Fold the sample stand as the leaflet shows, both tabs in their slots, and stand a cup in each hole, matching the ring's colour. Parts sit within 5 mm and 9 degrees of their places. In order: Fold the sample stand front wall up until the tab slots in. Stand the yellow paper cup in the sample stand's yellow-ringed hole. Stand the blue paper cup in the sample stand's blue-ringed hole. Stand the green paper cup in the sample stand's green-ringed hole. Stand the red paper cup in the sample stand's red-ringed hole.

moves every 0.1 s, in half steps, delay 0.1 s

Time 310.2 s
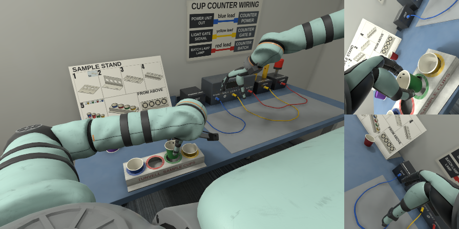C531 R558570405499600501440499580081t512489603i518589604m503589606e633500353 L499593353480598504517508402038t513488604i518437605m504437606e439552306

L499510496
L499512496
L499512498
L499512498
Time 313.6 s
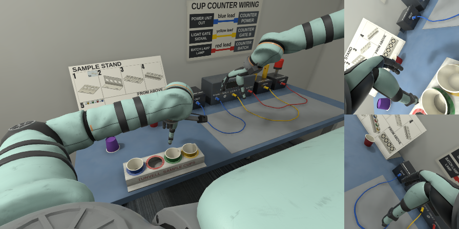C531 R558570405499600501440499580081t512489603i518589604m503589606e633500353 L494588366485599502517505401066t513500604i518422605m504422606e438550306

L477498552500502494500
L477498552
L476500553501500496500
L476500554500500494500
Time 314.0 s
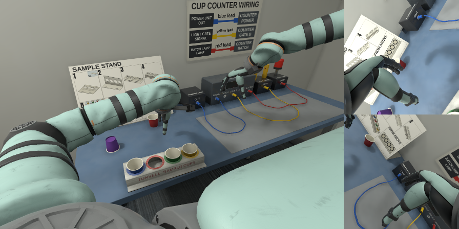C531 R558570405499600501440499580081t512489603i518589604m503589606e633500353 L490588378489599501516503401066t513500604i518422605m504422606e439550307

L476500553500502494500
L476500553500502494500
L477500552500502494500
L477500552501502496500
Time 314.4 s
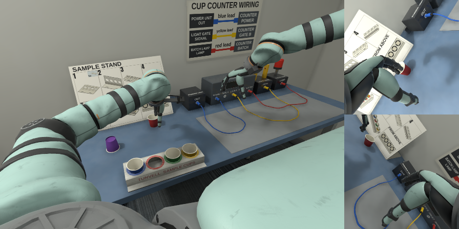C531 R558570405499600501440499580081t512489603i518589604m503589606e633500353 L484589391494600500515501401066t513500604i518422605m504422606e442550309

L477502552501502496500
L479504551501500496500
L479506549501500496500
L480512547
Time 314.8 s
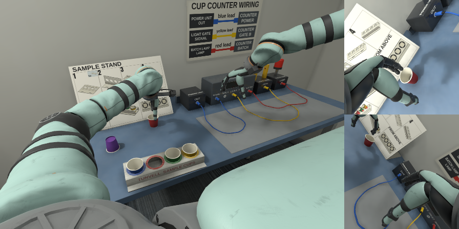C531 R558570405499600501440499580081t512489603i518589604m503589606e634500353 L480590403498600498514499401066t513500604i518422605m504422606e448550314

L485514537
L489512523
L494506508
hold
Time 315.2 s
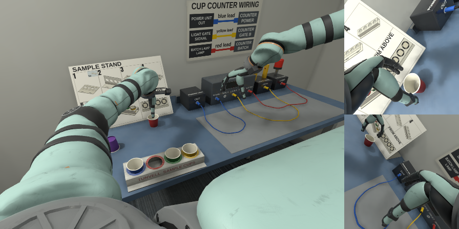C531 R558570405499600501440499580081t512489603i518589604m503589606e634500353 L476593412499600498513498401066t513500604i518422605m504422606e456549318

hold
L499498496
hold
L499500498t500499500
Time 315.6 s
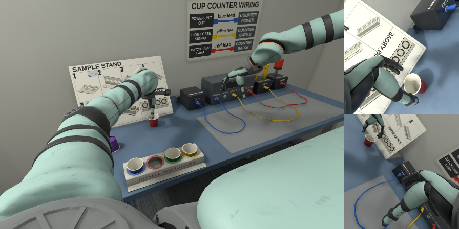C531 R558570405499600501440499580081t512489603i518589604m503589606e634500353 L476594412499600499513499401066t513500604i518422605m504422606e456549318

L499502498
L499506496i500501500m500501500
L497512497t500499500
L497514497t500498500i500502500
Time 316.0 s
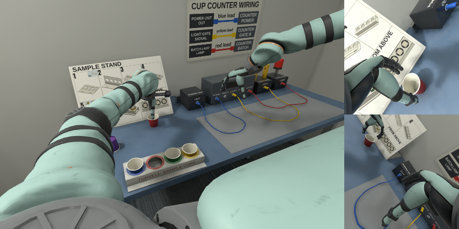C531 R558570405499600501440499580081t512489603i518589604m503589606e634500353 L476595413499600499513499401065t513499604i518422605m504422606e456550318

L499514496t500496500i500503500
L501514497t500498500i500502500
L501514497m500501500
L501512496m500502500
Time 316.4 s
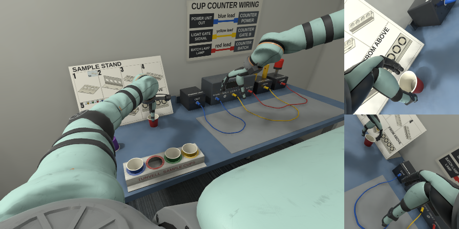C531 R558570405499600501440499580081t512489603i518589604m503589606e634500353 L476599413499600499513499401061t513497604i518425605m504423606e457552318

L499508496
L499504496
hold
hold
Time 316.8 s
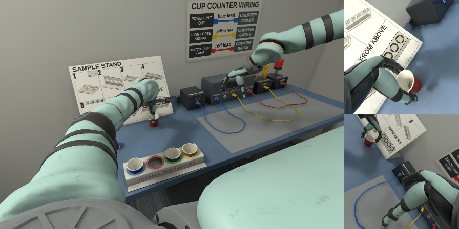C531 R558570405499600501440499580081t512489603i518589604m503589606e634500353 L476602413499600499513499401060t513497604i518425605m504424606e458553318

hold
hold
hold
L498496494
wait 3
Lt500495500i500506500m500505500
hold
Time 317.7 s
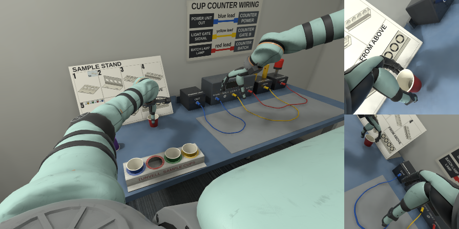C531 R558570405499600501440499580081t512489603i518589604m503589606e634500353 L476602413499600499513499401060t513497604i518425605m504424606e458553318

Lt500495500i500505500m500505500
L499496496t500495500i500505500m500505500
Lt500496500i500505500m500505500
Lt500496500i500505500m500506500
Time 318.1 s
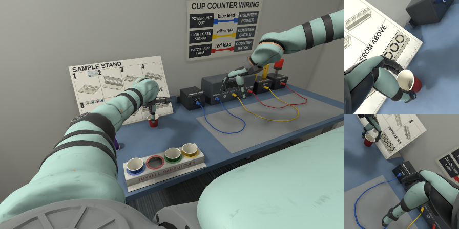C531 R558570405499600501440499580081t512489603i518589604m503589606e634500353 L476602413499600499513499401048t513491604i518431605m504430606e458553318

Lt500496500i500505500m500506500
Lt500501500i500500501m500503500
Lt500497500i500501500m500500499
hold
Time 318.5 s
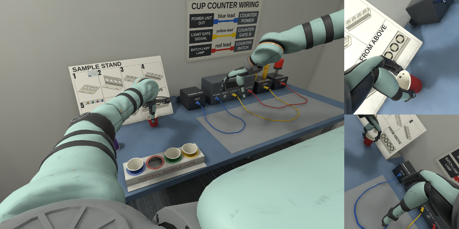C531 R558570405499600501440499580081t512489603i518589604m503589606e634500353 L476602413499600499513499401042t513490605i518435606m504435606e458553318

Lt500495499i500502499m500501499
Lt500496500
Li500502500m500502500
hold
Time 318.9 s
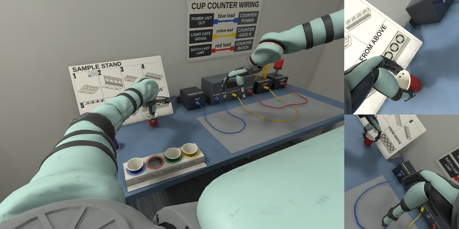C531 R558570405499600501440499580081t512489603i518589604m503589606e634500353 L476602413499600499513499401041t513489604i518435605m504434605e458553318

hold
hold
L501484496
L500470494
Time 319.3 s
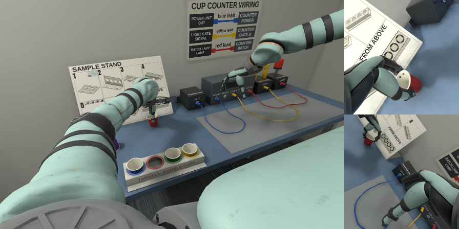C531 R558570405499600501440499580081t512489603i518589604m503589606e634500353 L476601413499600499513499401040t513488605i518436605m504435605e458553318

L500460487
L501454478e474482492
Re492496503 L500452468e466480486
L501456460
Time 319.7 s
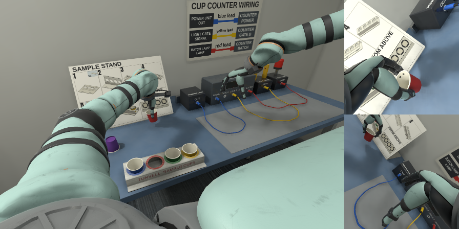C531 R558570405499600501440499580081t512489603i518589604m503589606e634500353 L476593410499600499513499401040t513488605i518436605m504435605e454550317

L505464452500500500500
L508476449501498502500
L507484447499496504500
L507492445500496506500
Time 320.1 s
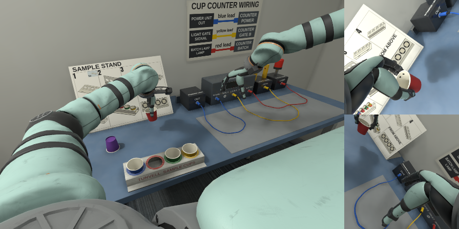C531 R558570405499600501440499580081t512489603i518589604m503589606e633499353 L477587400497600500515501401040t513488605i518436605m504435605e445548312

L505496441500496506500
L505496439500496506500
L507496441501496508500
L507496441501496508500
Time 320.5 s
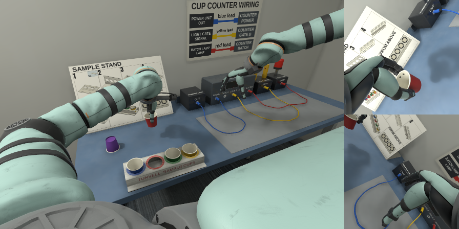C531 R558570405499600501440499580081t512489603i518589604m503589606e633499353 L479586388492600501518503402040t513488605i518436605m504435605e438549306

L507494441500496506500
L505494441500496506500
L507496439501496508500
L509496438500494506500
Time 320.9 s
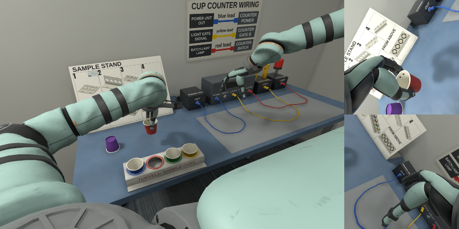C531 R558570405499600501440499580081t512489603i518589604m503589606e633499353 L480585375486599503520506402040t513488605i518436605m504435605e433548302

L507496439500494506500
L507496441501496508500
L509496440501496508500
L510498442500496506500
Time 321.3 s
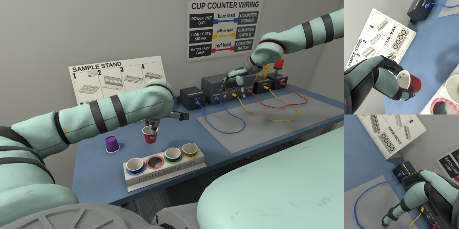C531 R558570405499600501440499580081t512489603i518589604m503589606e633499353 L481585362481598504523508403040t513488605i518436605m504435605e430547299

L511506444
L512510447
L511510456
L508506468
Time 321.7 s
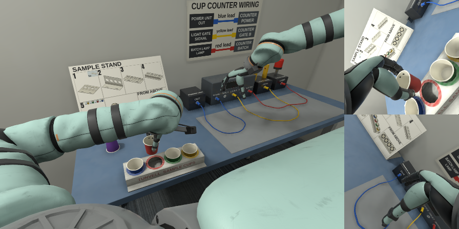C531 R558570405499600501440499580081t512489603i518589604m503589606e633499353 L484587350479598504524509403040t513488605i518436605m504435605e428547297

L505502484
hold
hold
hold
hold
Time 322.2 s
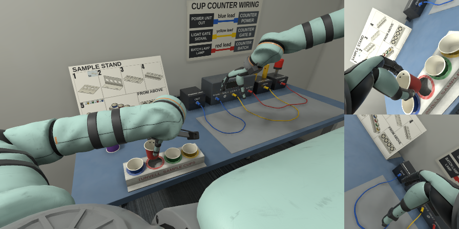C531 R558570405499600501440499580081t512489603i518589604m503589606e633499353 L484588348479598503524509403040t513488605i518436605m504435605e428547297

hold
L501498497
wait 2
L501500497
L501504497499500498500
L501510497499500496500
L501512497499500496500
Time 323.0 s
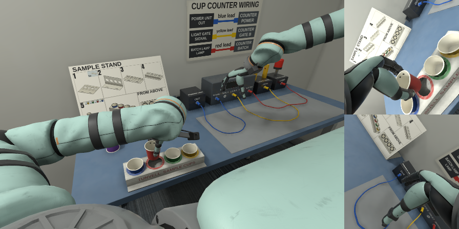C531 R558570405499600501440499580081t512489603i518589604m503589606e633499353 L485589348479598503524508403040t513488605i518436605m504435605e428547297

L502514499499500496500
L502514499499500496500
L503512497499500496500
L501512497
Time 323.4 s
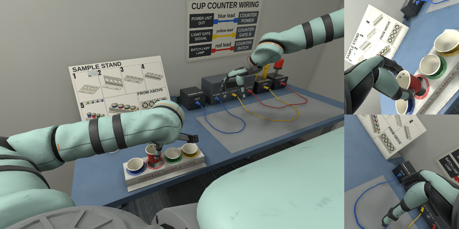C531 R558570405499600501440499580081t512489603i518589604m503589606e633499353 L485592348482598502525506403040t513488605i518436605m504435605e428550296

L499514498
L499514496
L499514496
L499512498
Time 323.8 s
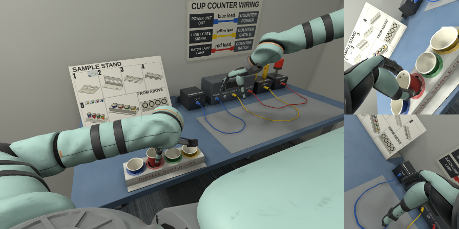C531 R558570405499600501440499580081t512489603i518589604m503589606e633499353 L485596348483598501525506403040t513488605i518436605m504435605e428553295

L499514498
L501514496
L501510496
L499506498
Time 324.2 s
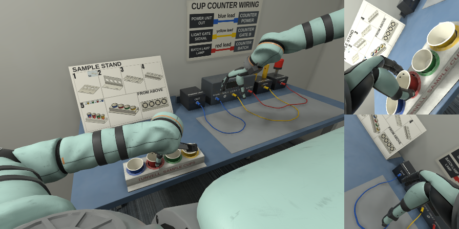C531 R558570405499600501440499580081t512489603i518589604m503589606e633499353 L485600348483598501525506403040t513488605i518436605m504435605e429555294

hold
hold
hold
L501500497
Li500502500
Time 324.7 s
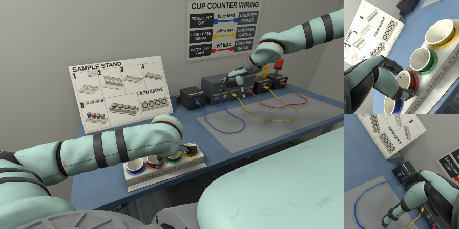C531 R558570405499600501440499580081t512489603i518589604m503589606e633499353 L485601348483598501525506403040t513488605i518436605m504435605e429556293

Lt500499500i500501500
Lt500501500i500499500m500499500
Lt500502500i500498500m500498500
Lt500502500i500497500m500497500
Lt500503500i500497500m500497500
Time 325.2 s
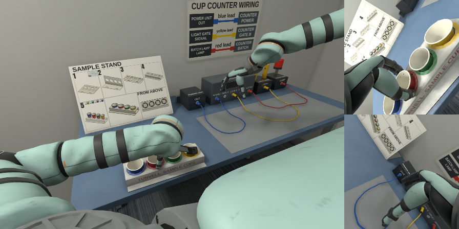C531 R558570405499600501440499580081t512489603i518589604m503589606e633499353 L485601348483598501525506403041t513489605i518435605m504434605e429556294

Lt500506500i500493500m500494500
Lt500511500i500489500m500489500
Lt500509500i500490500
Lt500505500
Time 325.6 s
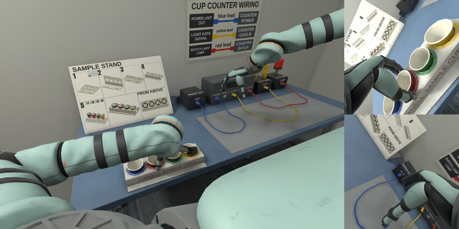C531 R558570405499600501440499580081t512489603i518589604m503589606e633499353 L485601348483598501525506403055t513495605i518427606m503427605e429556294

hold
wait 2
L501496497
L501494497
hold
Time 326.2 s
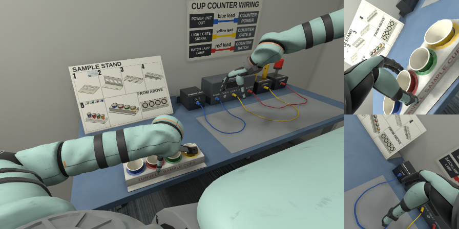C531 R558570405499600501440499580081t512489603i518589604m503589606e633499353 L485601348483598501525506403066t513500605i518422606m503422605e429556294

L499496498
L499494498
L499492498
L499488498
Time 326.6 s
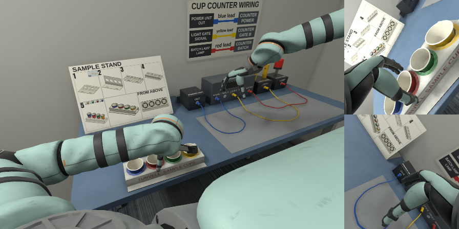C531 R558570405499600501440499580081t512489603i518589604m503589606e633499353 L485600348483598501525506403066t513500605i518422606m503422605e429556294

L501482497
L501474497
L497468497
L492468496499500498500
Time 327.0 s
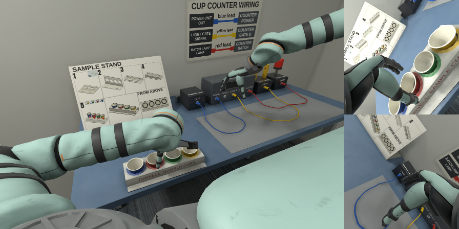C531 R558570405499600501440499580081t512489603i518589604m503589606e633499353 L485596348483598501525506403066t513500605i518422606m503422605e428554294

L488468496501502496500
L481460494500504494500
L474452492497506492500t500502500i500498500m500498500
L461458490497506492500
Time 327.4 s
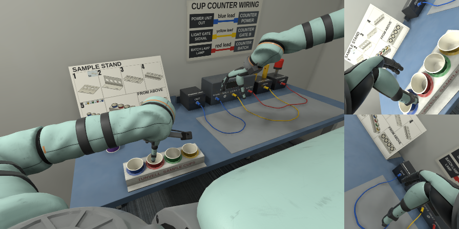C531 R558570405499600501440499580081t512489603i518589604m503589606e633499353 L482588347486599501523504403066t513500605i518422606m503422605e425549292

L451470491498504494500t500503500i500497500m500497500
L444474491499502496500
L444474489501502496500t500503500i500497500m500497500
L444476489501504496500
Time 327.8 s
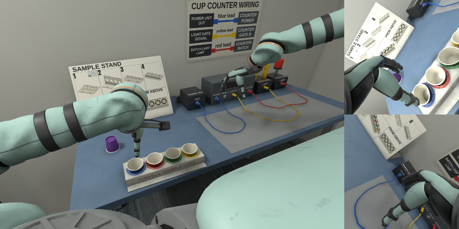C531 R558570405499600501440499580081t512489603i518589604m503589606e633499353 L471582345491600500520502402072t513503605i518418606m503419605e418543281

L444476491499504496500t500503500i500497500m500496500
L446476491499502496500
L446478489499502496500t500503499i500498499m500497500
L446478491499504496500m500498500
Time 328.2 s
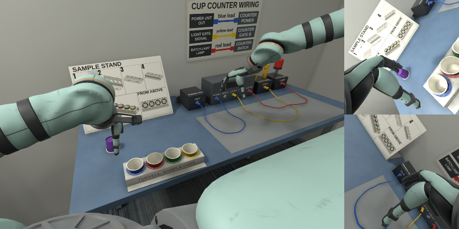C531 R558570404499600501440499580081t512489603i518589604m503589606e633499353 L459577344494600500517501402079t513506604i518414605m503415605e413537267

L446480491500504494500t500503499i500497499m500497500
L445480493501502496500
L447480493499502496500
L459482493499502496500t500502500m500498500
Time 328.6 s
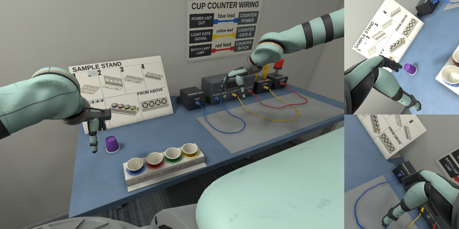C531 R558570404499600501440499580081t512489603i518589604m503589606e633499353 L447573342498600500515500401081t512509604i518413605m503412605e411532256

L473484494499502498500
L486490496
hold
hold
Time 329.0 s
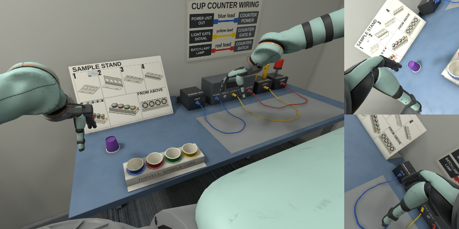C531 R558570404499600501440499580081t512489603i518589604m503589606e633499353 L441571341499600499514499401081t512511603i518412605m503410605e411529251

hold
hold
hold
hold
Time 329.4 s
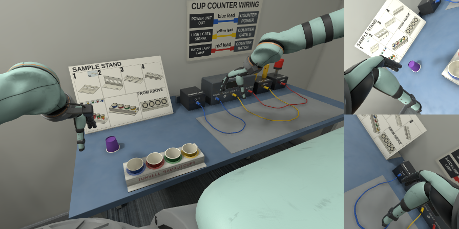C531 R558570404499600501440499580081t512489603i518589604m503589606e633499353 L441571341499600499514499401081t512511603i518412605m503410605e411529251

hold
hold
hold
hold
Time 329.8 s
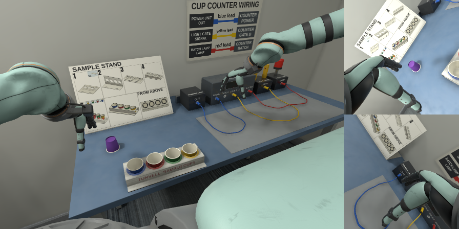C531 R558570404499600501440499580081t512489603i518589604m503589606e633499353 L441571341499600499514499401081t512511603i518412605m503410605e411529251

done
